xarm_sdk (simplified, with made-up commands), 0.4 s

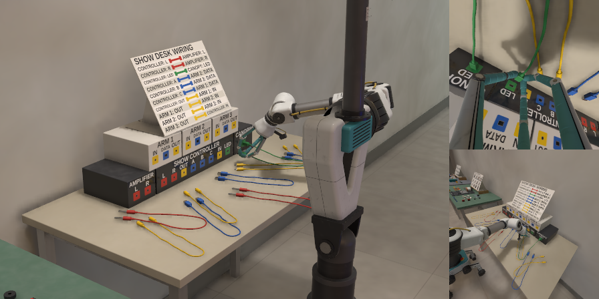R 677 -553 40, 59 3 -80, -4 100 1, 7, tips 0 -21 198, 1 2 198, -6 2 200. Base. Camera -625 1408 940, 54 -76 -35, -81 -58 1
arm.set_servo_cartesian([677.2, -553.4, 40.1, 179.3, 36.4, -177.9])
arm.set_gripper_position(34)
arm.move_thumb(0.0, -21.1, 198.2)
arm.move_index(0.8, 2.1, 198.3)
arm.move_middle(-6.0, 1.9, 200.4)
base.move(0.0, 0.0, 0.0)

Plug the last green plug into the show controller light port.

arm.set_servo_cartesian([689.1, -551.1, 38.6, 179.6, 36.8, -176.0])
arm.set_gripper_position(118)
arm.move_thumb(0.0, -1.8, 192.1)
arm.move_index(-23.5, -13.0, 185.2)
arm.move_middle(23.2, -13.2, 184.4)
base.move(0.1, -0.1, 0.0)
